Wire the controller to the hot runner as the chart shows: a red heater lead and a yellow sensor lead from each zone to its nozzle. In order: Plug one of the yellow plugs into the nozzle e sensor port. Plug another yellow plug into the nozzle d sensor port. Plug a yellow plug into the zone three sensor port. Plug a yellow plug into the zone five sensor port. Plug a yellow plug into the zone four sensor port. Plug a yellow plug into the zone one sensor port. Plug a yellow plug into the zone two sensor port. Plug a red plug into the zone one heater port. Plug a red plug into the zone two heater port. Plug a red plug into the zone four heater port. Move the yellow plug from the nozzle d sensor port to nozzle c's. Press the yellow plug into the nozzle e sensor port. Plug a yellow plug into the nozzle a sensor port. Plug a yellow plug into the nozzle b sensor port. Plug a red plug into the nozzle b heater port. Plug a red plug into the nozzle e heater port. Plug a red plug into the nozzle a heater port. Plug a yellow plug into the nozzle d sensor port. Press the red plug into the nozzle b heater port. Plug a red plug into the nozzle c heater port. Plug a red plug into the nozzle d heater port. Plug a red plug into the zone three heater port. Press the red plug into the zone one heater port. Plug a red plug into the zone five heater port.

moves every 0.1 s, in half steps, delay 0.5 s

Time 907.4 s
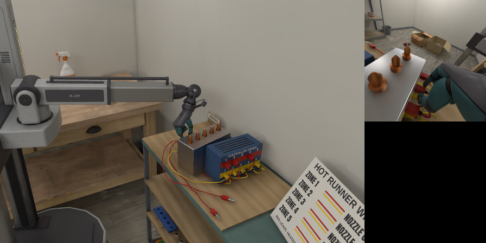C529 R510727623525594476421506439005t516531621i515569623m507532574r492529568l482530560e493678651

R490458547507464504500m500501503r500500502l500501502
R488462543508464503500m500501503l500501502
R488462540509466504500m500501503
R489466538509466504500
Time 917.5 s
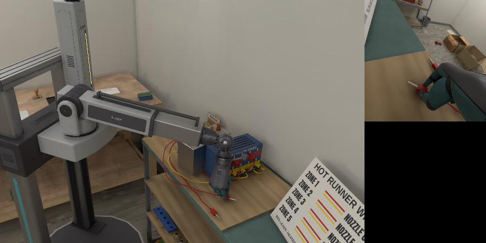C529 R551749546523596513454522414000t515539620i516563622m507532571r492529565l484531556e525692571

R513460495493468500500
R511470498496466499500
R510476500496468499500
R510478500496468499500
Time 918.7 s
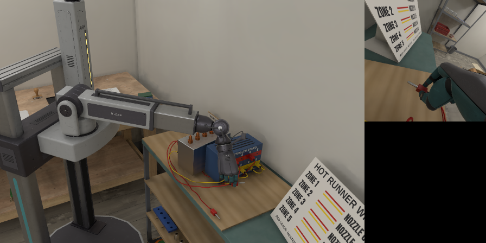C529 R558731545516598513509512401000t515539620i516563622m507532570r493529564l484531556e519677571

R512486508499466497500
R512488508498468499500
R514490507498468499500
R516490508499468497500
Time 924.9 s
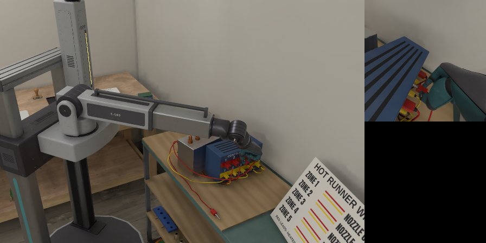C529 R576727577489599510588505547000t515538621i516562622m507532570r492529564l483531556e534676562

R490500508
R487500508t507533481i509457477
R487500508
R486500510
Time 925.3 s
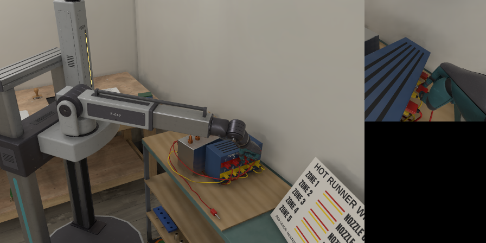C529 R575727578489599510588505547000t514538621i516563622m507532570r492529564l483531556e533676563

R485500512
R485500512t508535476i509458479
R484500509
hold
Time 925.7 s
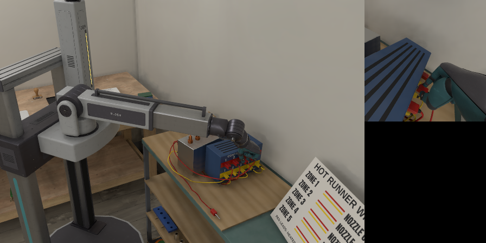C529 R574727578489599510588505547000t514540621i515564622m507532570r492529564l483531556e532676563

Rt507531479i509455478
hold
hold
hold
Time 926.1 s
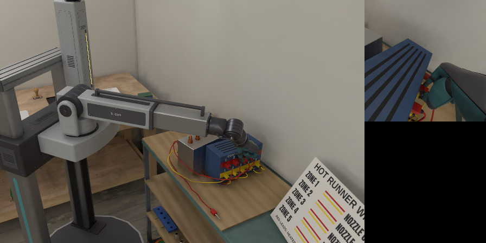C529 R573727579489599510588505547000t514542620i515566623m507532570r492529564l483531556e531676564

R494502506
R493502507
hold
hold
R495502504
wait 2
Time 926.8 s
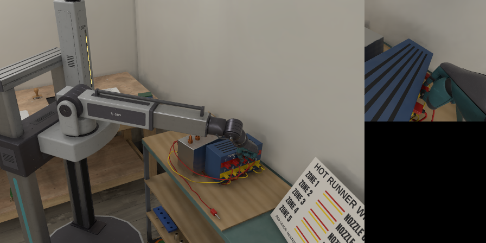C529 R573727580489599510588505547000t513543619i515567623m507532570r492529564l483531556e531676565

R492500504
R491502506
R491502506
hold
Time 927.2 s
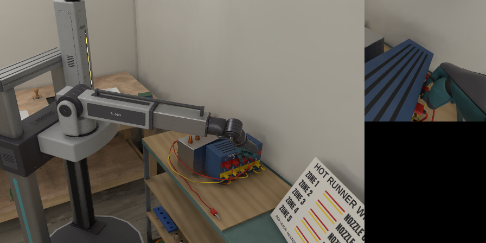C529 R572727580489599510588505547000t513543619i515567623m507532570r492529564l483531556e531676565

Rt507530480i509454477
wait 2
R497502501
R501502498
R503500495
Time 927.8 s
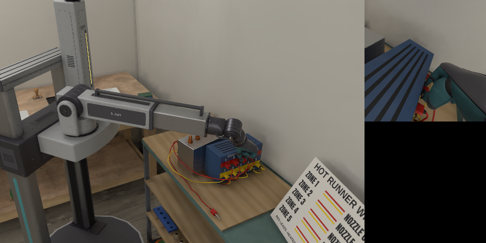C529 R572727580489599510588505547000t513543619i515567623m507532570r492529564l483531556e530676565

R504500493
hold
R503500495
hold
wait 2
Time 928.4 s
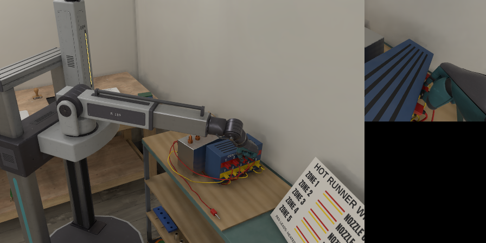C529 R573727580489599510588505547000t514543619i515566623m507532570r492529564l483531556e531676565

hold
R502500497t503518490i504473491r500500499
R501500498t500502499i500497499r500500499l501500500
R499500497t499500500i500501500r499500500l500500499
Rt499500500i499501500r499500500l499500500
Ri500501500r500501500l500500501
Rt500499500r501500500
Rt500497500i500502500l501500500
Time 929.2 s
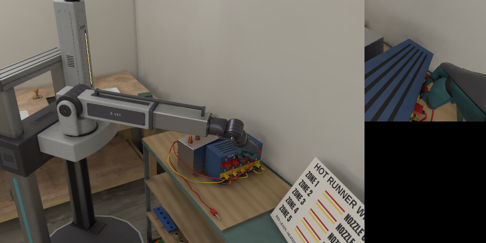C529 R573728580489599510588505548000t515542619i516566623m507532570r492529564l483531556e532676564

Rt500497499
R502498497502500501500
R505484489505496503500t500495501i499502500m500500505r499501506l500501504
R510470482508494506500t500491502i499501500m500502511r499501507l500500505
R511468473513496506500m500502508r499501505l500501510
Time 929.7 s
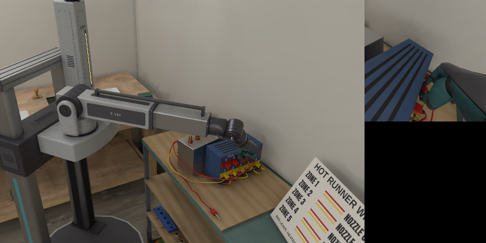C529 R573728580489599510588505547000t515540620i516569623m507532570r492529564l482531556e532676564

R509474470514498505500t500494501i499499500r500502508l500501507
R505484479509500501500t500497501i499498500m500501503r500501503l500501504
R500494493i500498500m500501503r500501503l500501502
Ri500497500r500501503l500501505
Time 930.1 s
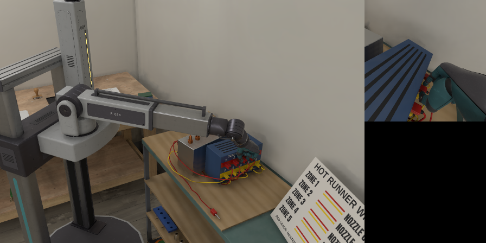C529 R574726579488599512587505549000t515536619i516571623m507532571r492529565l483531557e533675563

Rm500501503l500501503
R499500497m499502505l500500504
R492500490504500501500l500500502
R481500482508500503500
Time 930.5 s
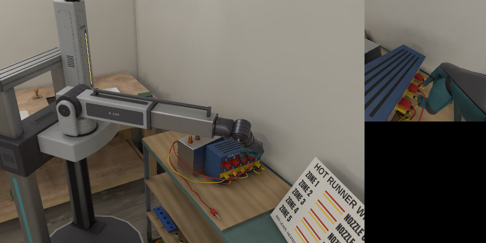C529 R575721574484597519586504551010t515528621i515571623m507534580r492531575l482532565e537672555

R471500475511500502500m500500501
R463500473512500503500
R460500473514500505500
R459502475514500505500
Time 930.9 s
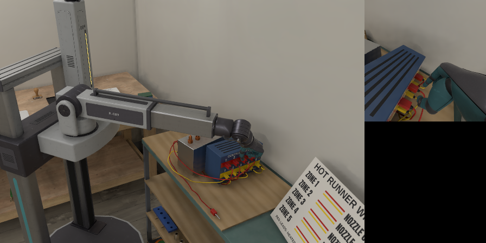C529 R575720574485597519586504550010t515527622i515568623m507535583r492532577l482532569e537672555

R457508478
R454514486503500502500
R462520496
R473526504
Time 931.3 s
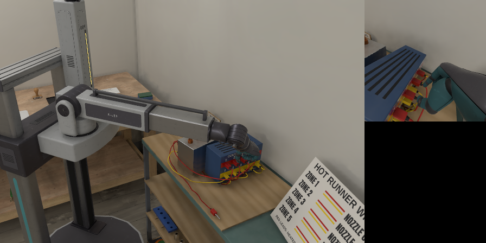C529 R569720570483595526586501551010t515527622i515568623m506536587r492532578l482532570e532673548

R487526505
R494522506
R498514503
hold
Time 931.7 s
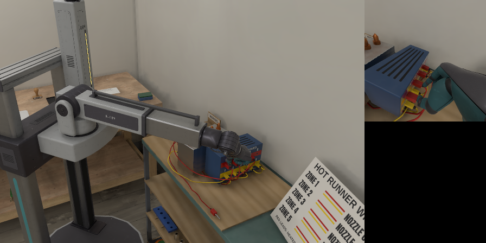C529 R559722566481593533586500550010t515527622i515568623m506536587r492532578l482532570e524676543

hold
hold
hold
Rt500502500i500497500
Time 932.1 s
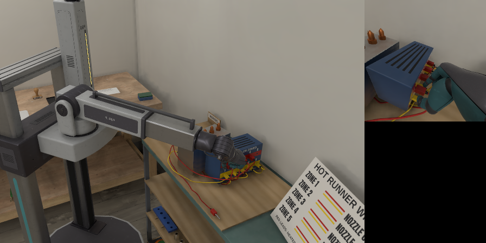C529 R555727567481593533586500550010t515527622i515568623m506536587r492532578l482532570e520681544

Rt501505500i501494499
Rt500505500
Rt500504500
Rt500504500i499505501
Rt500504500i499506501
Rt500504500
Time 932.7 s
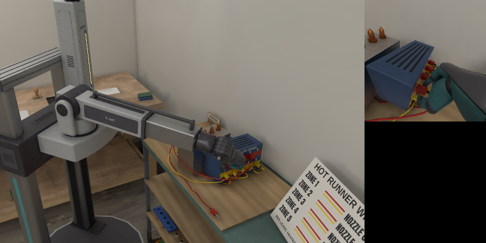C529 R555728568481593533586500550009t515527622i515567623m506536587r492532578l482532570e520681544

Rt500504500
Rt500505498i501493499r500499499
Rt502517492i503478495m500499497r500499497l501500498
Rt504531483i506464487m500498496r500499496l501499496
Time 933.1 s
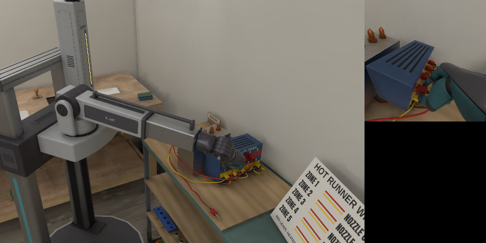C529 R555728568481593533586500550003t515534622i515566623m506536587r492532578l482532570e520681544

Rt507539474i509459479m500498496r500499496l502499496
Rm501498496r500499496l502499496
Ri508459479m501498496r500499496l501500496
Rm500499496r500499496l501499496
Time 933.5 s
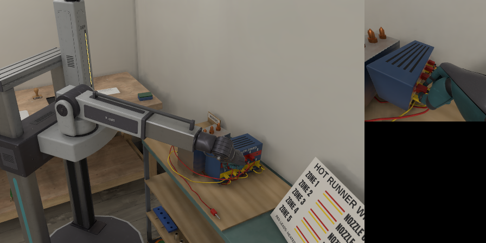C529 R555728568481593533586500550000t515536622i515565623m506536587r492531578l482532570e520681544

Rm500499496r500499496l501499496
Rm500499496r500499496l501500496
Rm500499496r500499496
R500500500m500499496r500499496
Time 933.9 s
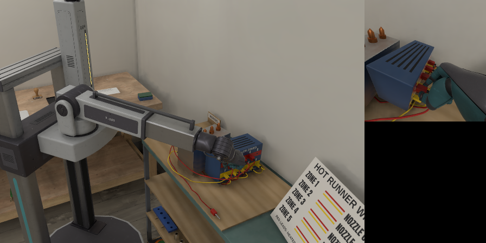C529 R555728568481593533586500550000t515538621i516562622m507534582r492530574l483531565e520681544

R499500502t506537475m500499496r500500496l500500498
R496500502m500499496r500500496
R495500504
R494500506t507536476i509458478m500500497r500500497
R493500507
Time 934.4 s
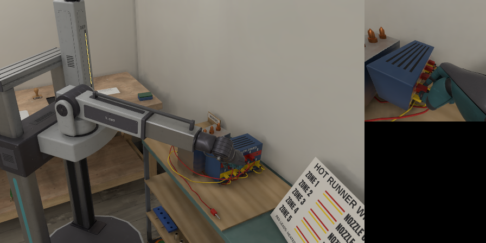C529 R555728568481593533586500550000t515539621i516563622m507533578r492529569l484530559e520681544

hold
hold
hold
hold
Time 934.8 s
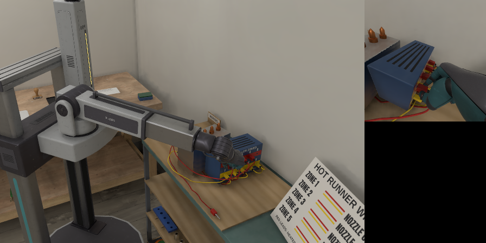C529 R555728568481593533587500550000t515539620i516563622m507532573r492528565l483530557e519681545

R494500506
R491500506
R491500506
hold
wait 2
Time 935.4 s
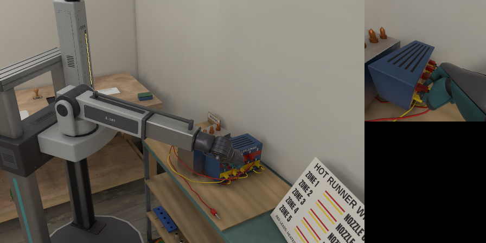C529 R554728568481593533587500550000t514539620i516563622m507532571r492528564l483530556e518681545

R501500503t505525487i505470489m500500499r500500499
R504500501t501506498i501493499m500500499r500500499
R503500499t499500500i500501500m500500501r499500500
R502500501m500500501r499500500
Rt500501499i500502500r500500499
Rt500501499r500500499
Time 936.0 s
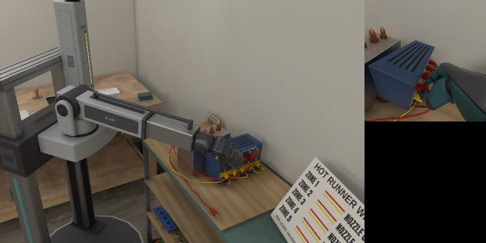C529 R554728568481593533587500550000t514540620i515564622m507532571r492528564l483530556e518681545

Rt501498499i500504500
Rt501493499i500506500m500501503r500500503l500499504
Rt501490500i499505500m500499507r499502509l499500508
Rt501493501i500501500m500502510
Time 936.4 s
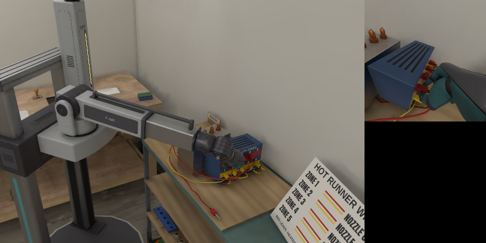C529 R555728568481593533586500550000t514537621i516565623m507532571r492528565l483530556e519681545

Ri500501500m500502507r500501505l499502509
R501496496i500499500m500502505r500501505l500502506
R505476489m500501503r500501503l500501503
R511458481500502500500i499498500m500501503r499501503l500501502
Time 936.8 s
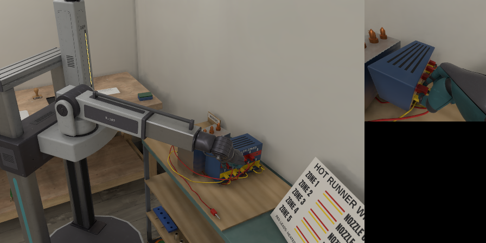C529 R555728569481593533586500551004t514532620i516569623m507533573r492528566l483530558e519681545

R512464475500512500500m499501503l500501502
R509480472500524500500i500499500m499501503
R506488470498530499500m500501503
R501492470498534499500m500501502l500500501
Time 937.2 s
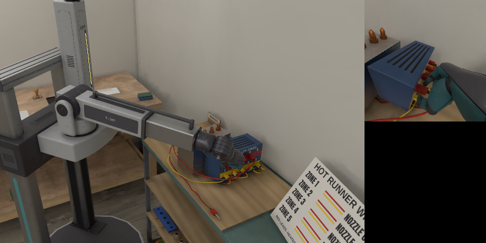C529 R555728568481593533586500550011t515527621i515571623m507534581r492530574l482531567e519681545

R499494470498536499500m500501501
R499496470497536501500
R497496472497536501500l501500501
R496496473498536499500
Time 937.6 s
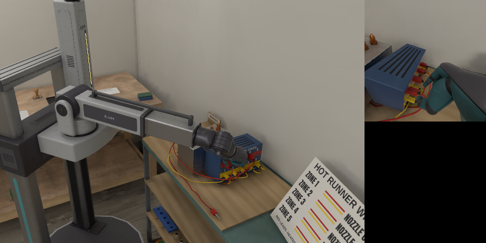C529 R557721563485593534592500540010t515527621i515569623m506535586r491531578l482532569e519675542

R495498475498536499500
R492498476497534501500
R491498477496534499500
R493500478497536498500
